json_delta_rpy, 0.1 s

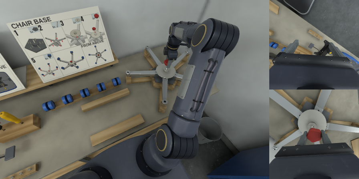R 484 -483 946, 0 0 -100, -90 43 0, 47. L 228 423 1083, 0 0 -100, -48 88 0, 110. Base. Camera 37 -31 1508, 51 -24 -82, -43 -90 0

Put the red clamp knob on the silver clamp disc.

{"right": {"position": {"x": 0.4, "y": -2.4, "z": -5.2}, "rotation": {"roll": -0.1, "pitch": 0.2, "yaw": 0.3}, "grip": 0.34}}
